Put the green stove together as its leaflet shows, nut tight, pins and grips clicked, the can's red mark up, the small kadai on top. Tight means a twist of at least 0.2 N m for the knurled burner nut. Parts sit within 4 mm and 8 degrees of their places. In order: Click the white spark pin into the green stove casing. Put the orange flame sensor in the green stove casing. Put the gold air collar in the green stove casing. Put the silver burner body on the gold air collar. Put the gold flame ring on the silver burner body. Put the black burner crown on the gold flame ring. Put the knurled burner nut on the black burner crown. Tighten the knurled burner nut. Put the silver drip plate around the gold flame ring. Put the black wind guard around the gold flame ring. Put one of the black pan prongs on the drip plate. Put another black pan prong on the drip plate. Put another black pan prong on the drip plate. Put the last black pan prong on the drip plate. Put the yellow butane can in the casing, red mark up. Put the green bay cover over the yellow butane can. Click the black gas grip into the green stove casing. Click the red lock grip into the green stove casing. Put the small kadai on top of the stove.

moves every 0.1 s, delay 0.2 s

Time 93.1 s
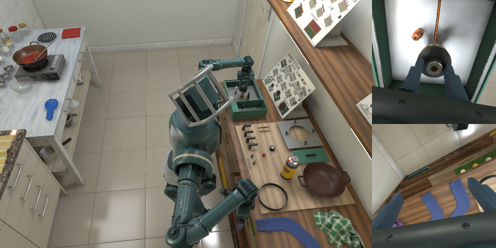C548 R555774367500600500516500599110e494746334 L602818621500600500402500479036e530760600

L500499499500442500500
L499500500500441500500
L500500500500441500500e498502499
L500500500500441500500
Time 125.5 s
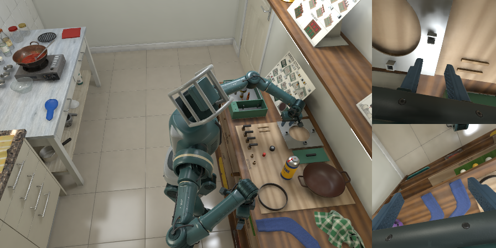C548 R555774367500600500516500599110e494747334 L660824528498598520400500492038e597751552

L500513501
hold
hold
hold
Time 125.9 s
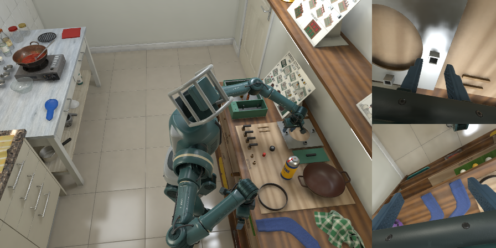C548 R555774368500600500516500599110e494747334 L661830527498598520401500489038e598754548

L501507500
L501514500500500500490
L501517500
L501515501
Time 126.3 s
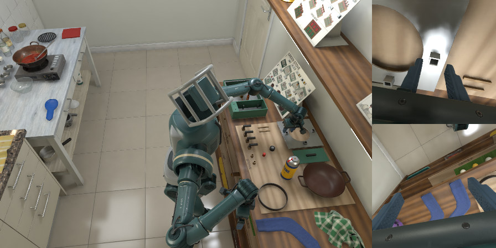C548 R555774367500600500516500599110e494747334 L661833526498598520401500489035e598756548

L500509500
hold
hold
L500500500500500500481
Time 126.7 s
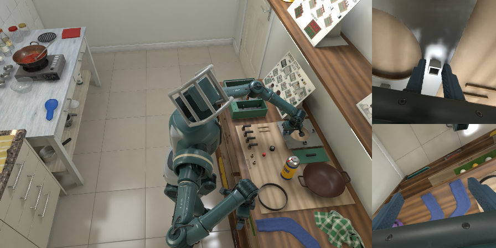C548 R555774367500600500516500599110e494747334 L661837527498598520401500489028e599758547

hold
L500500500
hold
L500500500500500500491
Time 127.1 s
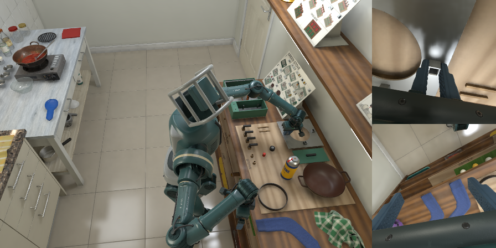C548 R555774367500600500516500599110e494747334 L661837527498598520401500489018e599758547

L500500500500500500491
L500499500
L500494500
L500488500e499488502
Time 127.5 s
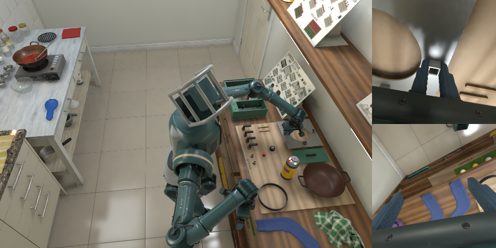C548 R555774367500600500516500599110e494747334 L661837527498598520401500489018e599758547

L500483500e498486504
L500482501
L500489501
hold
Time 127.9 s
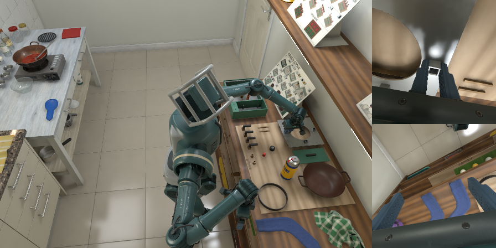C548 R555774367500600500516500599110e494747334 L661831527497598520401499489018e598754548

L500499500
L500499500500500498500
hold
hold
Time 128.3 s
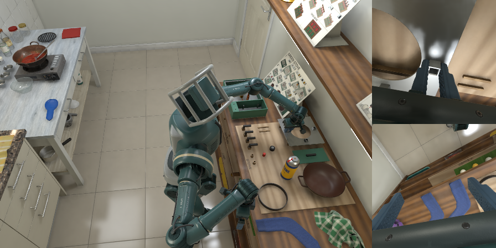C548 R555774367500600500516500599110e494747334 L661831527498598520401500489018e598754548

L497491499
L492484498
L477482496501503499500
L461485495501507500500
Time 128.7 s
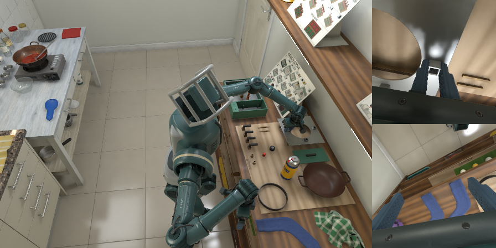C548 R555774367500600500516500599110e494747334 L659827527498598520401501489018e597751551

L451488496500507500500
L448488497499505500500
L446487498500503500500
L446485499500501501500
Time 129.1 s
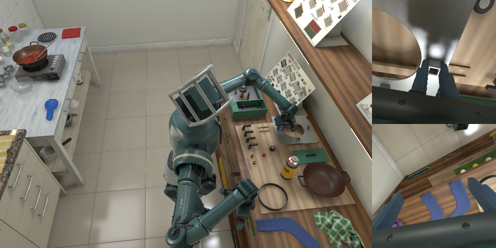C548 R555774367500600500516500599110e494747334 L641822525501598520400501498018e590745565

L445483503500498501500e476490527
L446482508500494500500
L448482515500490500500
L450483522500486501500
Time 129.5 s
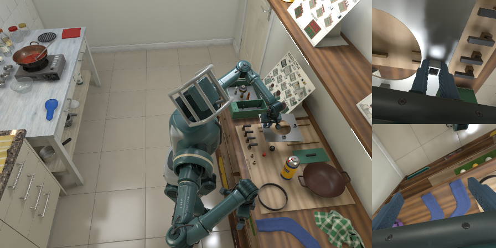C548 R555774367500600500516500599110e494747334 L618816527500598520400501496018e580742577

L454483529500480501500
L459483535500475500500
L468485539500471500500
L477487542500469500500
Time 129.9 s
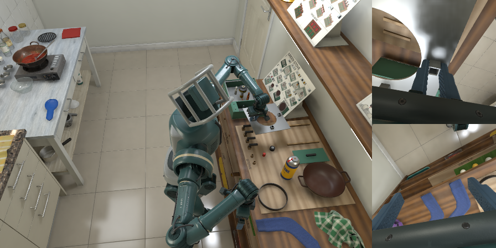C548 R555774367500600500516500599110e494747334 L599809538494598519405500469018e563745590

L486489543500468500500
L493491544500467500500
L498494545501468501500
L502497546501468500500
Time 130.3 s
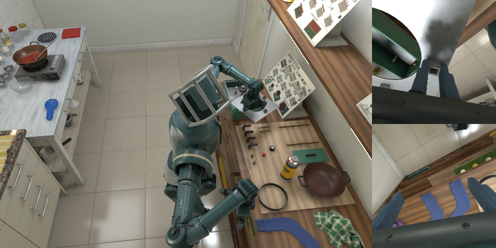C548 R555774367500600500516500599110e494747334 L593804555487598513428500430018e544752598

L507500550501468500500
L511502554501468500500
L514505554501470500500e496505499
L517508552501471500500e502502499
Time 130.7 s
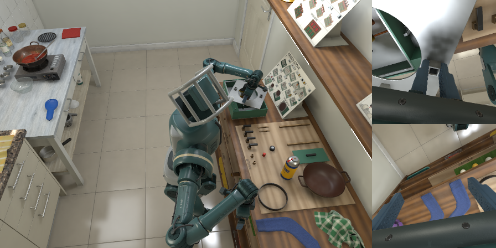C548 R555774367500600500516500599110e494747334 L595804575481598505467499406018e536756600

L519512550501473499500e508498499
L517516545502476499500e512495498
L511522529502485500500
L505526512
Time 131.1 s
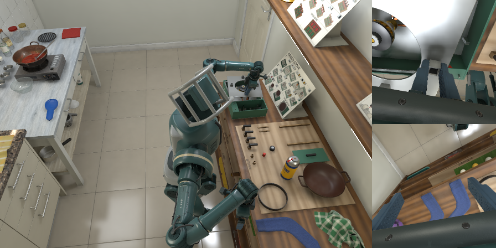C548 R555774367500600500516500599110e494747334 L602809596480598497506498400018e538756600

L502525502
L501519500
L500510500
hold
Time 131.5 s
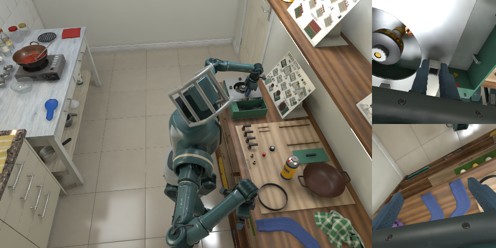C548 R555774367500600500516500599110e494747334 L603819599480598497510499401018e540756599

hold
hold
hold
L502499500501499501500
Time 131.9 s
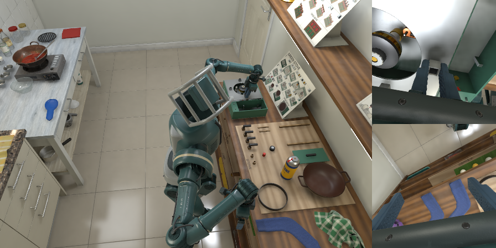C548 R555774367500600500516500599110e494747334 L603820599481598497510499401018e540756599

L503499500502499501500
L503499500
hold
hold
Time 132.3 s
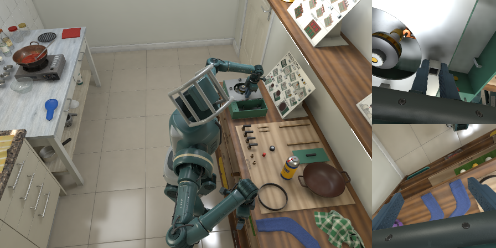C548 R555774367500600500516500599110e494747334 L604820599480598498511500401018e541755599

hold
L499500502502500502500
L497501502
L498502502502500502500
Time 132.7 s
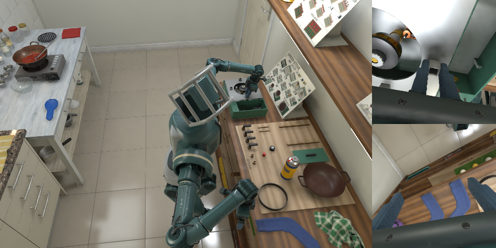C548 R555774367500600500516500599110e494747334 L604820599479598498511501401018e542755599

L499502500
L502501499
L503501497
L503501498500500499500
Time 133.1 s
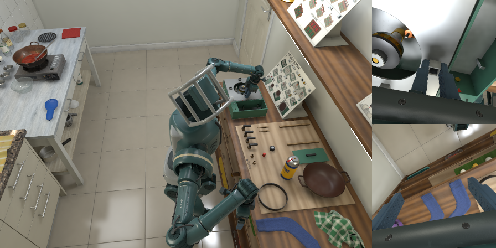C548 R555774367500600500516500599110e494747334 L604821599477597500511502401018e542755599

L501502500499500498500
L499503502
L498503502
L499502501
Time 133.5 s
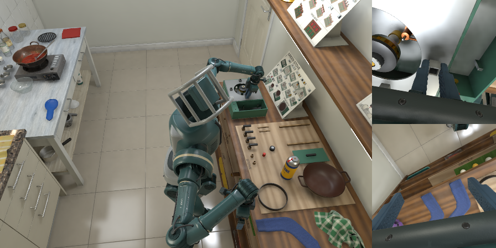C548 R555774367500600500516500599110e494747334 L604822599479598498511500401018e542755599

L499501500
L500501500
hold
hold
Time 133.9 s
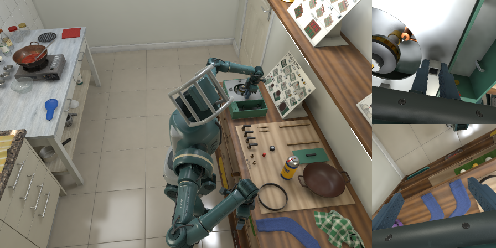C548 R555774367500600500516500599110e494747334 L604823599479598498511501401018e542755599

hold
L500500500499500500514
L500500500499500500509
hold
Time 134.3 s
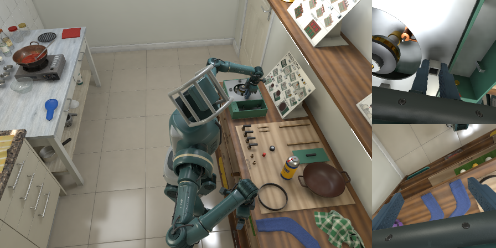C548 R555774367500600500516500599110e494747334 L604823599480598498511500401020e542755599

hold
hold
hold
L500492500
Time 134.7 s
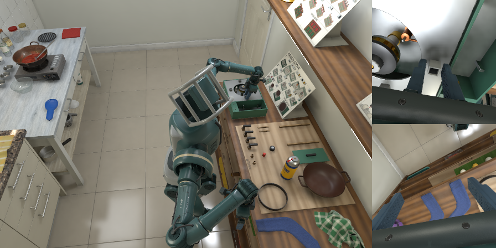C548 R555774367500600500516500599110e494747334 L604823599480598498511500401027e542755599

L500483499500501500503
L500476492500504500500
L499474482500509500500
L499480466500516500496
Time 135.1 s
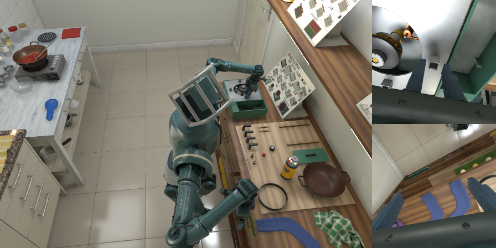C548 R555774367500600500516500599110e494747334 L604817598480598498509500400030e541755599

L499488453500523500500
L500496447500528500500
L501500446500529499500
L501503446499530499500
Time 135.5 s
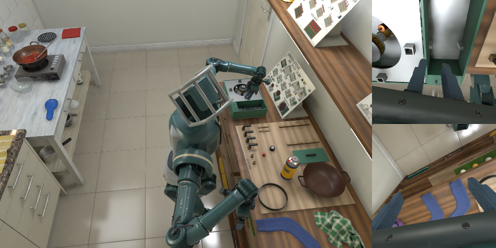C548 R555774367500600500516500599110e494747334 L604811581481598505479501402026e542754599

L501505445499531499500
L501505444499531500500
L502505443498531499500e533487486
L503504443498532499500
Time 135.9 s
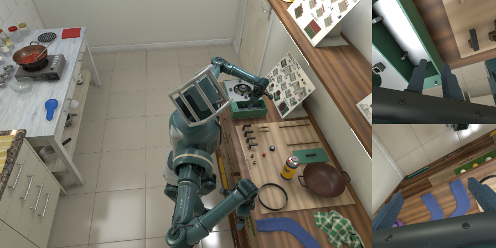C548 R555774367500600500516500599110e494747334 L604813558486598512439501421026e552751596

L503504444498532499500
L502504444498532500500
L503504444497531499500
L503505444497530499500e539491468
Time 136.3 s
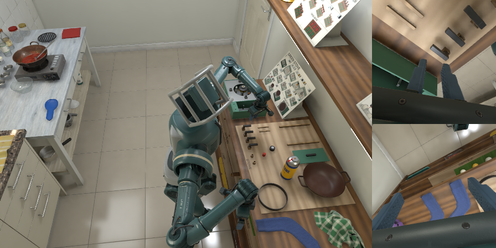C548 R555774367500600500516500599110e494748334 L605815534493599515410500456026e568745587

L502506444497530500500e538490464
L501506444497529500500
L500506443497529500500
L500507443497527500500
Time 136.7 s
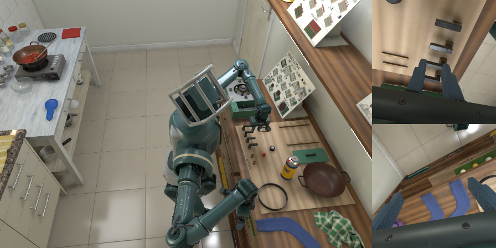C548 R555774367500600500516500599110e494747334 L605817511500599513400500499026e584742572

L501508442497526500500
L502508442497524500500
L502507443497523501500e521504452
L501508444497522501500e517504453
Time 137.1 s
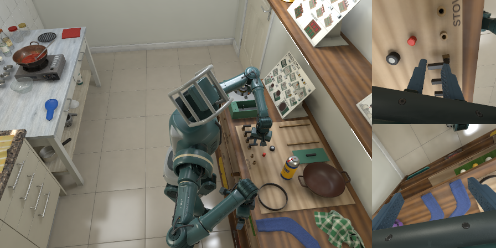C548 R555774367500600500516500599110e494747334 L605820487504600509407500536026e596743553

L500508444497521501500
L499508445497519502500
L500507446497518502500
L500507446497516502500
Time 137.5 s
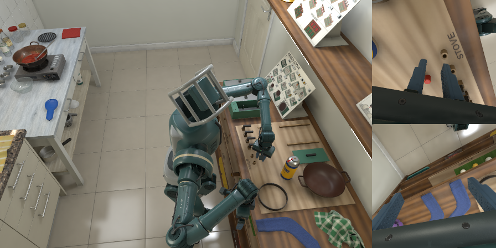C548 R555774367500600500516500599110e494747334 L605823463503600505422499562026e602746532

L500508446497515502500
L500511450497513502500
L499516457498511501500
L499519475499506500500
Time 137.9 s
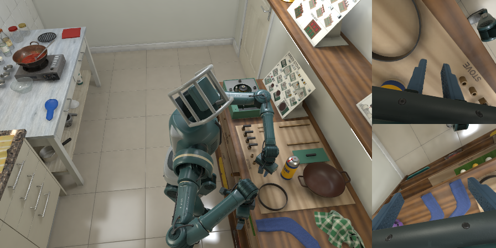C548 R555774367500600500516500599110e494747334 L605827441500600501438500578026e602752513

L500520491499502500500
L501513501
hold
hold
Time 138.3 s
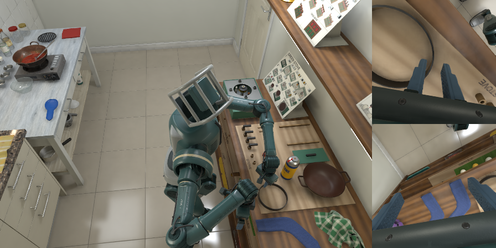C548 R555774367500600500516500599110e494747334 L604834435499600500442500582026e601758507

hold
L502507499
L503515499500500500487
L502519499
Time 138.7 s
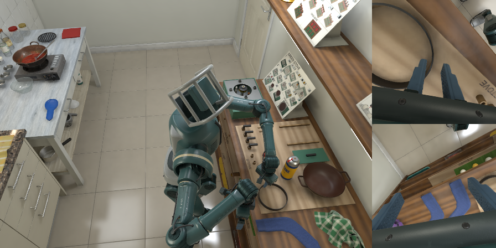C548 R555774367500600500516500599110e494747334 L605835435500600499442500581026e601758507

L501517499
L500510500
L500503500
hold
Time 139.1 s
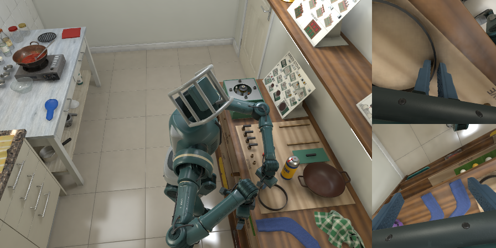C548 R555774367500600500516500599110e494747334 L605842434500600500442500581013e600762505

L501500500500500500494
hold
hold
hold
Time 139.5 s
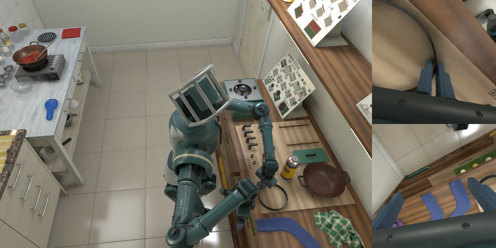C548 R555774367500600500516500599110e494747334 L605842435500600500442500581004e600762505

L499500500500500500495
hold
L500499500
L501494500
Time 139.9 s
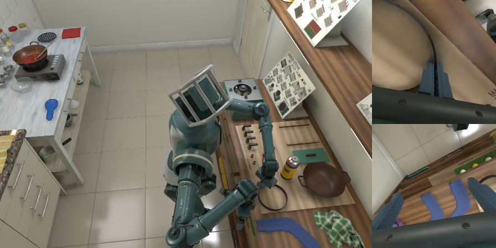C548 R555774367500600500516500599110e494747334 L605842434500600500442500581003e600762505

L501488500
L500484500
L500484500
L500490500
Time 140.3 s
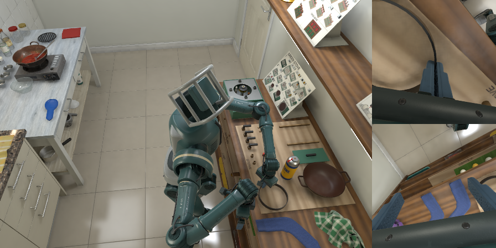C548 R555774367500600500516500599110e494747334 L605838435500600500442500581003e600760506

hold
hold
L499491504
L498484510
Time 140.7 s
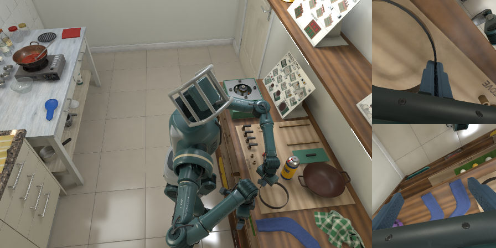C548 R555774367500600500516500599110e494747334 L605835435500600500442500581003e601758506

L492483525500501500500
L485487541500503500500e504484540
Re500500500 L483488552e503482549
L484489555
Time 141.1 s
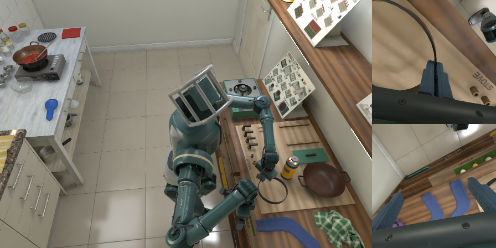C548 R555774367500600500516500599110e494748334 L602829444500600499444501583003e602753517

L485488555500499500500
L485489556501497500500
L485489557501494501500
L486489558501491501500
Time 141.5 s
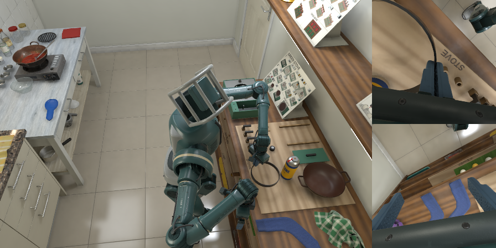C548 R555774367500600500516500599110e494747334 L596824467501600499443501582003e601747539

L488489558500489500500e474491558
L488489558500486500500e467492560
Re500501500 L490489557500483501500e461497557
L491489558501480501500e455501555
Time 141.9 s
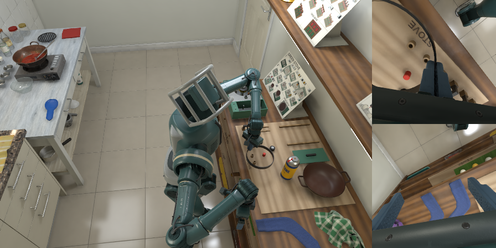C548 R555774367500600500516500599110e494747334 L591820491501600499431501572003e590744564

L493490558501477500500
L494491558501474500500
L496491558501471500500
L498491558501469500500
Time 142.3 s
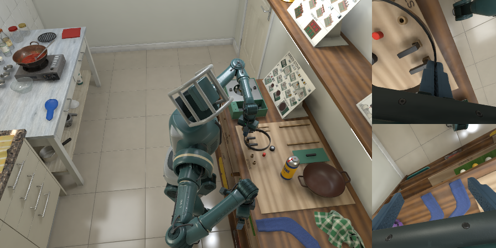C548 R555774367501600500516500599110e493746334 L588815515500600499412501547003e569746586

L499492559500468500500
L499493560500467500500
L499493559501466501500
L500492559501466501500e452521504
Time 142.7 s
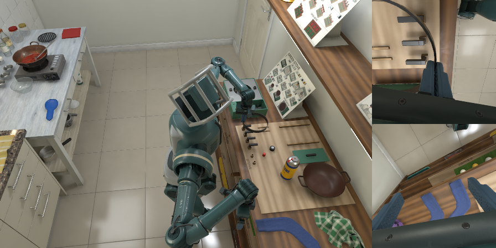C548 R555774367500600500516500599110e493746334 L587812539501600499400501503003e541754599

L502491559501466500500
L502492559501467500500
L502493560501469500500
L503495560501470500500e480511497
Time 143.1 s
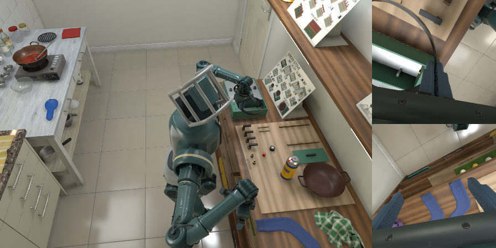C548 R555774367500600500516500599110e494746334 L588808563500600499410500457003e523762600

Re501503499 L506497560501470500500
L508500560501470500500
L509503559501471500500
L509506555501474500500
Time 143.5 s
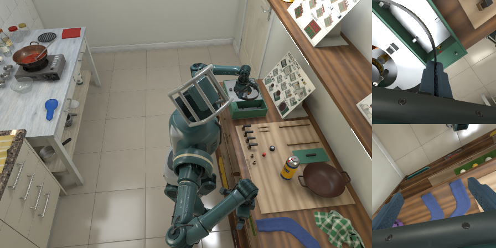C548 R555774367500600500516500599110e494747334 L590807587500600499436500423003e517765599

L508514538501482500500
L505522520501491500500
L503524507e501501500
L501520503e500505499
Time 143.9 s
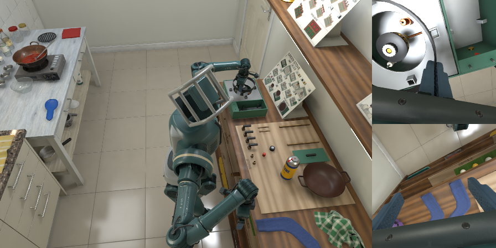C548 R555774367500600500516500599110e494747334 L593813603500600500459499409003e518763600

L501511501500499499500e499502500
Re500500500 Le499500500
hold
hold
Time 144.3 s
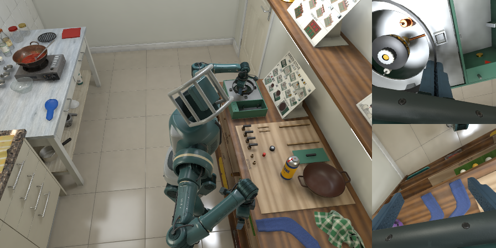C548 R555774368500600500516500599110e494748334 L593818604500600500460500408003e518764600

L500503501501500500500
L501506501
L501507501
L501506501
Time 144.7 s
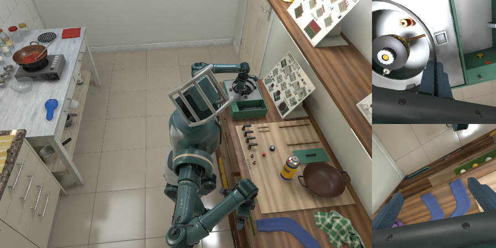C548 R555774367500600500516500599110e494747334 L594819604501600500460501408003e519764600

hold
L500501500
hold
hold
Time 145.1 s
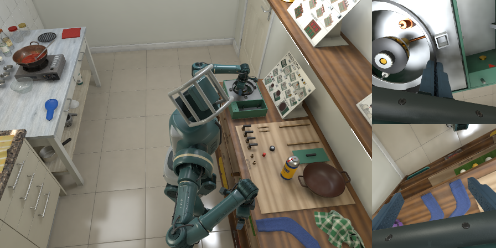C548 R555774367500600500516500599110e494747334 L594821604501600500460501408003e519764600

L500505500
L500509500500500501515
L500507500501500501511
L501503500
